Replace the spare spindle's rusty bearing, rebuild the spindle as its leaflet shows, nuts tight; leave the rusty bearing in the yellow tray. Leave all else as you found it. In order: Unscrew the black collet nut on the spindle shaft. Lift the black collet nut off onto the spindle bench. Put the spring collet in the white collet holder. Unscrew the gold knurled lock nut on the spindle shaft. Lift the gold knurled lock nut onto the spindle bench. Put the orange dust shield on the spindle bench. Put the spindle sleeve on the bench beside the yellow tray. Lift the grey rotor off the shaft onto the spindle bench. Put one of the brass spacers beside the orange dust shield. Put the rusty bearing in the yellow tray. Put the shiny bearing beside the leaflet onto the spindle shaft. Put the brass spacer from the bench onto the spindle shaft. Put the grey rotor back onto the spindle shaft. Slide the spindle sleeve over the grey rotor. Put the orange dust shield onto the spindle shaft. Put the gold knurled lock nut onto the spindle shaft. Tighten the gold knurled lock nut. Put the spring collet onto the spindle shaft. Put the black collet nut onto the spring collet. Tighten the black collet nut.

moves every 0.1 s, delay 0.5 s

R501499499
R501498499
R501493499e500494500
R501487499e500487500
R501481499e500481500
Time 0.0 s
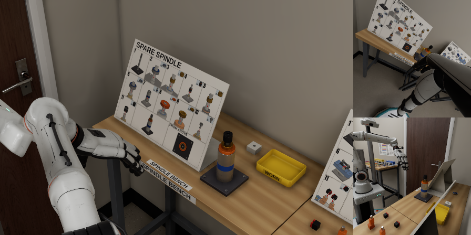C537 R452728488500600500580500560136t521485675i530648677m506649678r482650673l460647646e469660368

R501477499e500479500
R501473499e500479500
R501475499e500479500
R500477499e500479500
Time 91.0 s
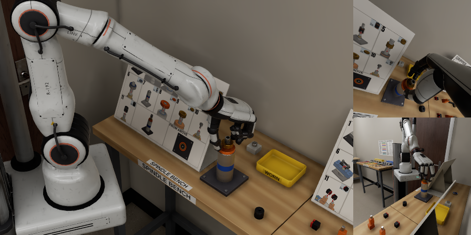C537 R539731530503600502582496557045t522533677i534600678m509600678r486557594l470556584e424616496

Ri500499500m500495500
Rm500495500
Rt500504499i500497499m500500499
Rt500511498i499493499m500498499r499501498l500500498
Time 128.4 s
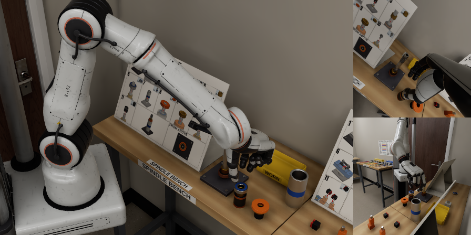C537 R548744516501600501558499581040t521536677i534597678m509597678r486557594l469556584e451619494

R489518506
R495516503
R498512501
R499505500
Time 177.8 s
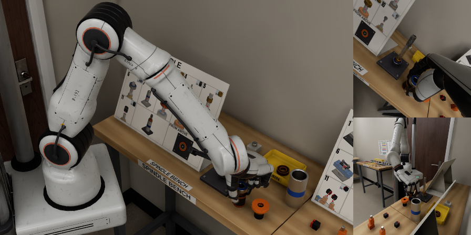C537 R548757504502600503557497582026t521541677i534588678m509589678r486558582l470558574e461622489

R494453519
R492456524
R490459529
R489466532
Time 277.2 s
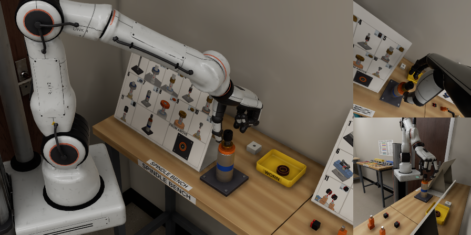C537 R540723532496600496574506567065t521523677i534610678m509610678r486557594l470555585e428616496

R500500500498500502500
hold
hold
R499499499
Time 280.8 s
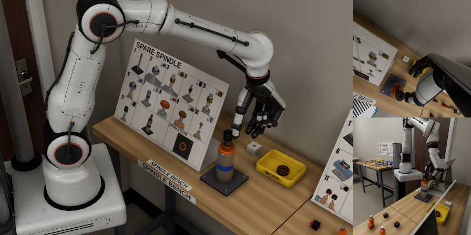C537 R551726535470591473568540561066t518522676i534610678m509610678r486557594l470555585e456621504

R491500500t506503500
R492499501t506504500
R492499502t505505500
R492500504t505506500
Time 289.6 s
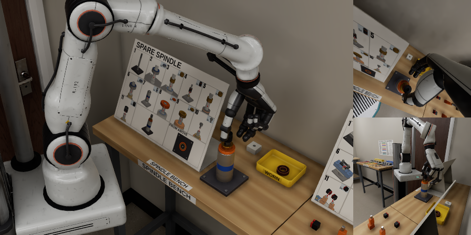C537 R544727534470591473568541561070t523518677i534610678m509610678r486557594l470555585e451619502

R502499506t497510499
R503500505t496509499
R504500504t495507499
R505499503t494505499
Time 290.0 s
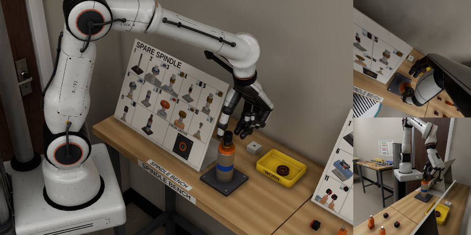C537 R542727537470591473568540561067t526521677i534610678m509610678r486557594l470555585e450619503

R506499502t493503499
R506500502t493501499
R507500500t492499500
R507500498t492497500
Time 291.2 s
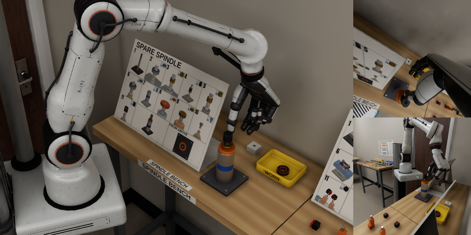C537 R549727541470591473569541560059t519530676i534610678m509610678r486557594l470555585e456620505

R498501490t500487501
R497500491t502488501
R496500492t504490500
R495500493t505492500
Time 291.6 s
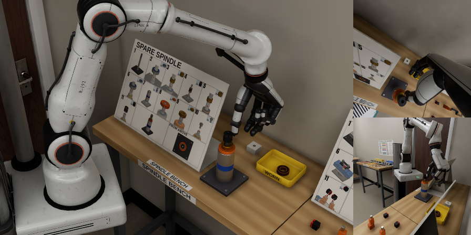C537 R551727539470591473568540561060t518529676i534610678m509610678r486557594l470555585e457621505

R494500494t506494500
R493500494t507497500
R492500495t507498500
R492500496t507500501
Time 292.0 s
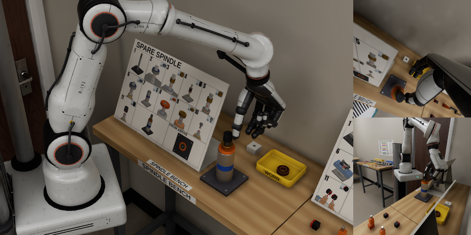C537 R551727536470591473568540561068t516521677i534610678m509610678r486557594l470555585e457621504

R492500498t506501501
R491500499t506503501
R491499501t506504500
R492499502t506505500
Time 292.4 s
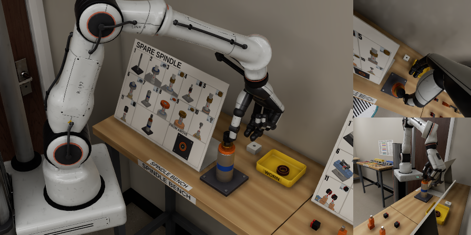C537 R550727534470591473568540561071t518518676i534610678m509610678r486557594l470555585e456620503

R492500503t505506500
R492500504t505507500
Rt505508499
Rt505508499
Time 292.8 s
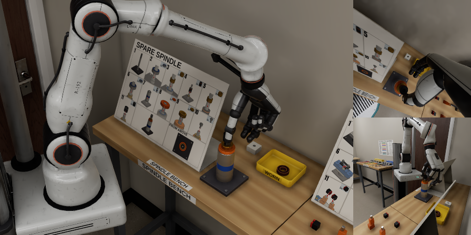C537 R547727533470591473568540561071t521518677i534610678m509610678r486557594l470555585e453619503

Rt504509499
Rt504510499
R499499502t504510499
R498499504t504511499
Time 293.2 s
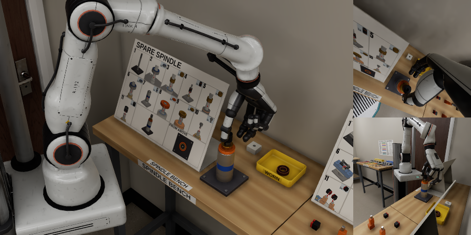C537 R544728534470591473568540561070t522519677i534610678m509610678r486557594l470555585e451619502

R498499506t503511499
R497499507t503512499
R497499508t504513499
R498499508t504514499
R500499508t504515499
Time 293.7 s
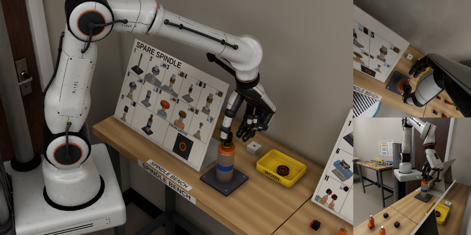C537 R544728534470591473568540561069t522520677i534610678m509610678r486557594l470555585e451619502

R502499508t504516499
R503499508t504518499
R503500507t499515499
R504500505t496512498
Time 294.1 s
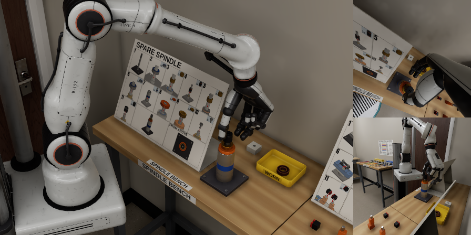C537 R542728536470591473568540561069t522519677i534610678m509610678r486557594l470555585e450619503

R504500503t494503499
R504499502t494498500
R504499501t494494501
R504500500t494492501
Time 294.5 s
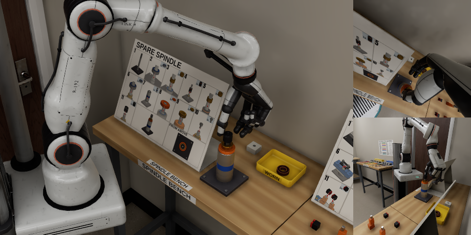C537 R543727539470591473568540561056t528532676i534610678m509610678r486557594l470555585e451619504

R505499500t493492500
R506499499t492492500
R506498497t492492500
R506498495t490493500
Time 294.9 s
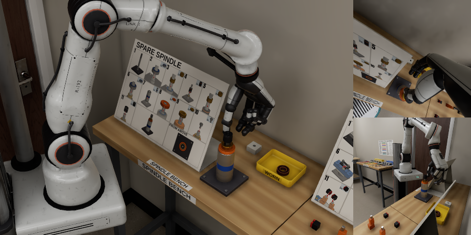C537 R545728541469591473568541561054t525534676i534610678m509610678r486557594l470555585e453620504

R507498494t489494500
R508498494t487494499
R498499498500500500500t484495499
Rt482496499
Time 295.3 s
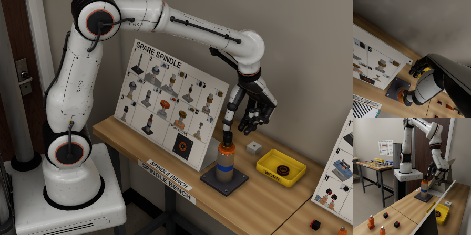C537 R546728542469591473569541560061t526527676i534610678m509610678r486557594l470555585e455620505

R498499497t483496499
hold
Rt485494499
Rt485494499
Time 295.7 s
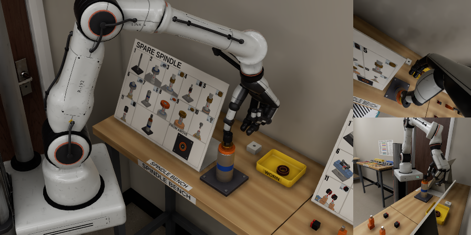C537 R547728542469591474570541559064t526524676i534610678m509610678r486557594l470555585e455620505

R500500497
R497500503t484494499
R494500507t485494499
R490499504t489495499
R486499497t494497500
R483499489t499496500
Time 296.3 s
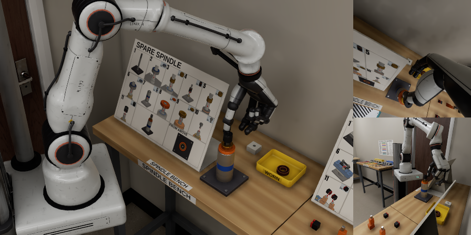C537 R547728543468591474570541558064t523524676i534610678m509610678r486557594l470555585e455620505

R484499482t502498501
R489499478t504499500
R496499477t508502501
R504499479t508504500
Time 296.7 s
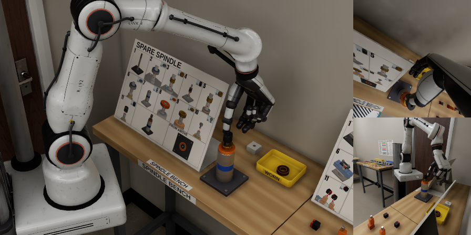C537 R544728545469591474570541559066t511522676i534610678m509610678r486557594l470555585e452619505

R508499482501499499500t506505500i500496500m500496500
R504496490506498493500t503509500i500491500m500490500
R498493496510498488500t502512500i500488500m500488500
R494492497512497486500t501511500i500495500m500495500
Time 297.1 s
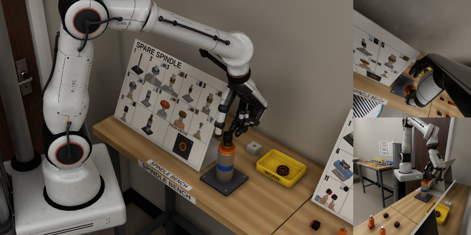C537 R539728538470592474570540560069t513519676i534610678m509610678r486557594l470555585e447618502

R494493496513497485500t500503500i500496500m500496500
R494494495513497486500i500499500m500499500r500500499
R494495495512495488500t501505498i500496499m500496498r500501497l500500497
R495498495509490492500t501514497i499492498m500492497r500500496l501500496
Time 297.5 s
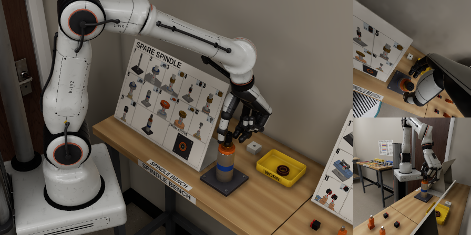C537 R541727532476595479571532563055t521527677i534603678m509603678r486557594l470555585e442617499

R496499496505485496500t500499500i500500501m500500501r500500499l501500500
R498500498502482499500t499497501i500503501m500503501r500500502l500500502
R499500499500480501500t499497502m500504502r500500503
R499501499500480502500t500501501i500501500m500501500
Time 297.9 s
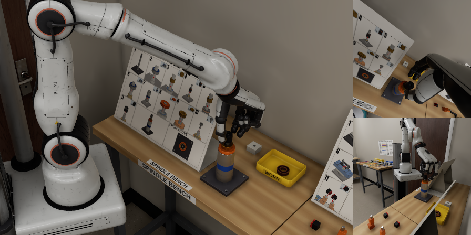C537 R540725532497600497571504571044t521533677i534598678m509598678r486557594l470555585e429616496

R500501499500481502500
R500500499500481501500
R499500499500481501500
R499500499500481501500
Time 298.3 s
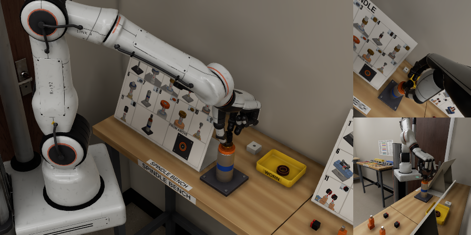C537 R539724531504600504553495585040t521535676i533597678m509596678r486557593l470555584e433616496

R500500500500481502500
R500500500500481502500
R499500500500482501500
R499500499500484501500
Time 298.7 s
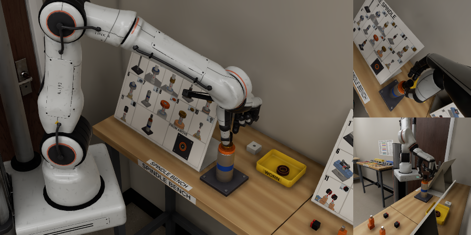C537 R539724530502600504529496596039t522536677i533597678m509597678r486557594l469556584e441617496

R499500499500487501500
R500501499500493501500
hold
hold
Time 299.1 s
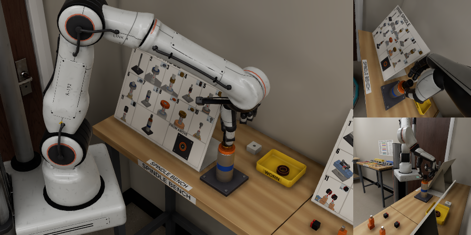C537 R539724530501600504497496600039t522536677i533597678m509597678r486557594l469556584e452619496

hold
R498498499499499501500
R497498499499498501500t500504500i500497500m500498500
Rt500506500i500494500m500495500
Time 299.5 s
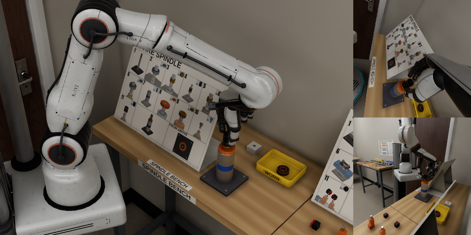C537 R539724530500600505481496598039t522536677i533597678m509597678r486557594l469556584e457620496

Rt500506500
Rt500505500i500494500m500495500
Rt500505500i500494500m500495500
Rt499500500i500494500m500495500
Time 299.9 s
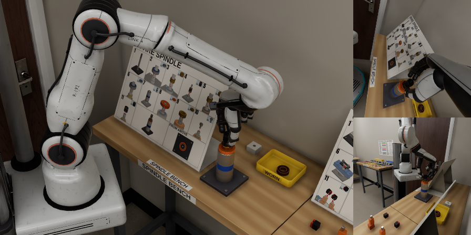C537 R539724530499600504480496598039t522537677i533597678m509597678r486557594l469556584e457620496

Ri500494499m500495500
R499499500i500497500m500495500
Ri500500499m500495500
Rt501509498i499496499m500498499
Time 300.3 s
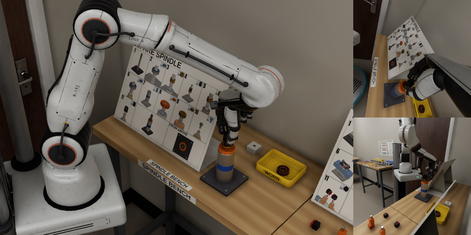C537 R539724530499600503480496598027t522543677i533591678m509591678r486557594l469556584e457621496

Rt502524493i498489497m499492496r500501497l501500497
Rt503532489i498485495m499488493r500500496l501501496
Rt503529490r500500496
Rt503529490i497485494m500487494r500500496l501501496
Ri497485495r500500496
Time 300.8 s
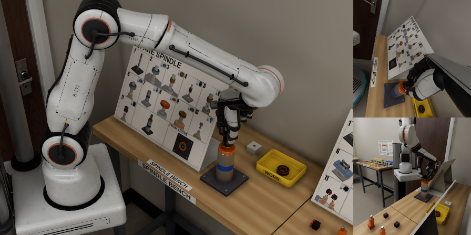C537 R539724530498600504480496598021t521543677i534585678m509584678r486557594l469556584e457620496

Rr500501496l501501497
Rr500501496l500501497
hold
R499499500500503500500t503531489m499486494r500501496l500501497
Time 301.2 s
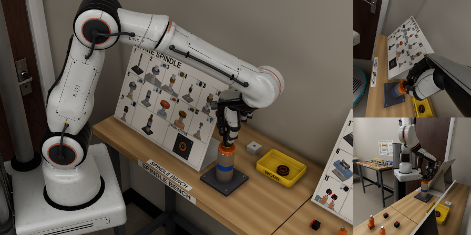C537 R539724530498600504480496598017t521545676i534584678m509584677r486557589l470557580e457621496

R499499500500507500500t503535487i496483493m498484493l500501497
R498499499500510499500t503531489i497485494m498486494r499501497
R499499500500513499500r499502498l500501498
R499499500500515499500t505529490i498486495m500487494
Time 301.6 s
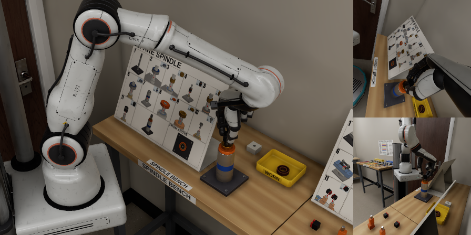C537 R539724530498600503480496598017t522545677i534584678m509584677r486558584l470558576e457621496

R499499500500515500500t506533488i497485494m500486493r500502499
R499499500500515500500t507537486i496483494m500484492
R499499500500515499500t509540484i495482493m499482491
R499499500500515499500
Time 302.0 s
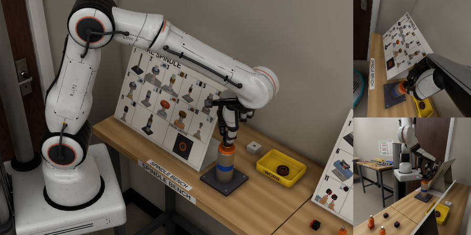C537 R539724530499600503494496600016t519545676i534583678m508584677r486559580l469559573e453619496

R500499500500515499500t511540484
R500498500500515499500t512539484
R500498500500516499500
R500499500500516499500
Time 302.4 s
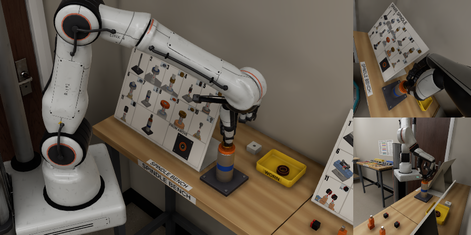C537 R539724530499600504514497599015t517546676i535581677m508584677r486561579l469560572e447618496

R501499500499515499500t515539484m500481491
R501498500499515499500
R501498500499515499500t518539485i496483493
R501499499499512499500
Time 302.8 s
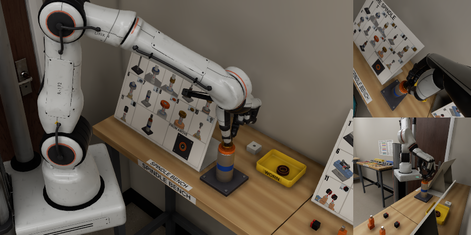C537 R538724530500600504539496592013t515547676i534581677m507584677r486561579l469560572e438616496

R501499499500508499500
R501499499500506499500t520539484m500480490
R502499499500506500500
R501499499499506500500
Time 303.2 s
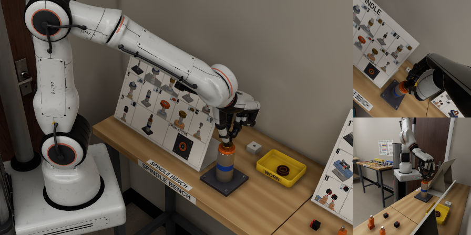C537 R538724530501600503558496581013t513547675i534580677m508584677r486561579l469560572e430616497

R501499499499506499500
R501499499500505499500t521539484m498479490
R501499499500504500500
R501499499500504500500
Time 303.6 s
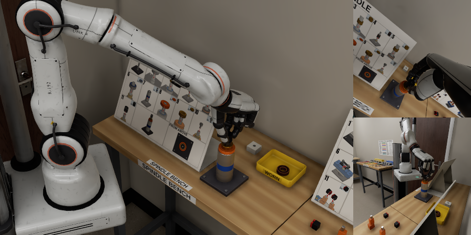C537 R538724530502600504565496576013t514547676i534580677m509584678r486561579l469560572e427616496

R501499499500504500500
R501499499500505500500t520540483i495483493
R500500499500499500500
hold
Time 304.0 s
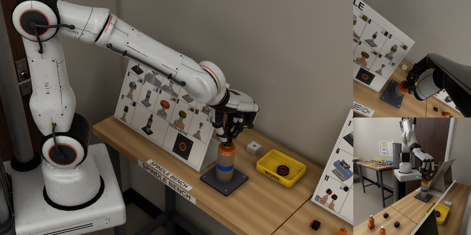C537 R538724530502600503570496571013t516547676i534580677m509585678r486561579l469560572e425616496

hold
hold
hold
Rt514529490i497487495m500485493
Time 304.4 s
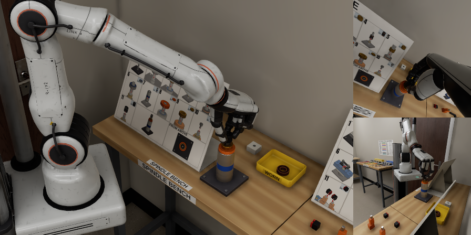C537 R538724530502600503573496568014t517547676i534580677m508585678r486561579l469560572e424616496

Rt504509498i499496499m500495498
Rt500499500i500501500m500501500
Rt500499500i500502500m500501500
Rt501499500i499502500m500502500
R500500500500501500500t501498500i499502500m500502500
Rt501495500i499507500m500506500r500499502l500499502
Rt502489500i500515500m500511500r500499505l500498505
Rt502490500i500515500m501510500r500498505l501496506
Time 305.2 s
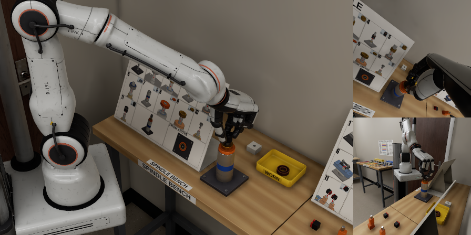C537 R538724530502600503571496570018t518545676i534582678m508586678r486561579l469560572e425616496

Rt502495500i500508500r500498509l501498507
Rl500500505
Ri500499500r499501505l500500504
Rr500500503
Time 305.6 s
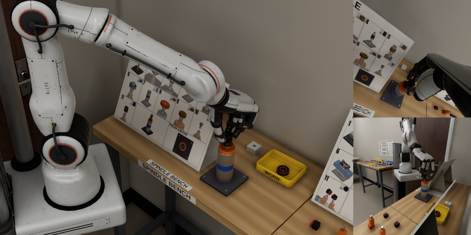C537 R538724530502600503572496570024t519542676i533586678m508589678r486560580l469559572e425616496

Rl501500502
Rr500499502l501500502
hold
Rl501499501
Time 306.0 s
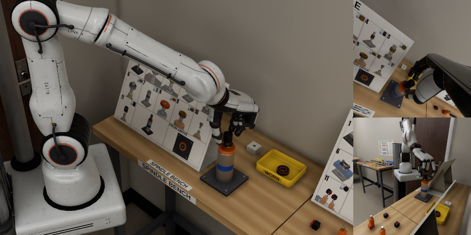C537 R538724530502600503572496569044t521534676i533599678m509599678r486558590l469556581e425616496

R499497499
R499486499
R501475498
R504469491
R507469482
R513473471
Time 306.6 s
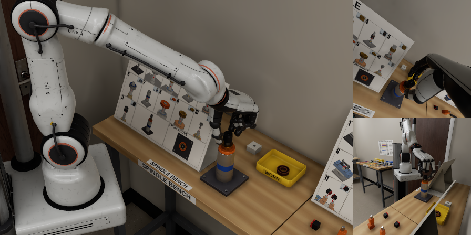C537 R538724530502600503572496570044t521534676i533599678m509599678r486557593l470556584e424616496

R517477462
R518480459
R516482462499500500500
R513484471
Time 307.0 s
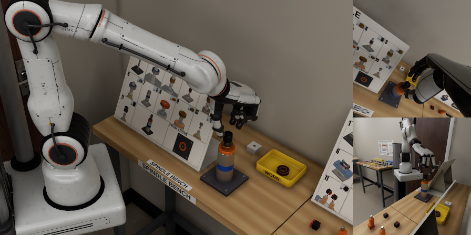C537 R539713528503600503572496569044t521534676i533599678m509599678r486557594l470555584e420616496

R508488481
R504494491
hold
hold
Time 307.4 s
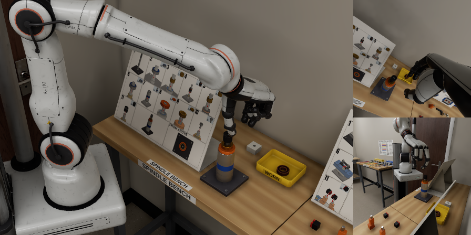C537 R546704514503600504572495570044t521534676i533599678m509599678r486557594l470555584e425616497

hold
R499499500
hold
hold
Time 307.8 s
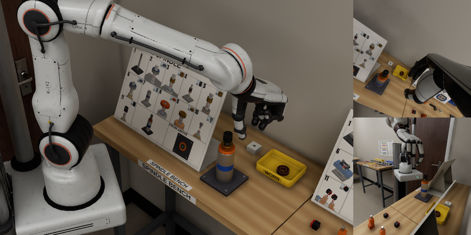C537 R550699505503600503572496570044t521534676i533599678m509599678r486557594l470555584e429616496

hold
hold
hold
hold
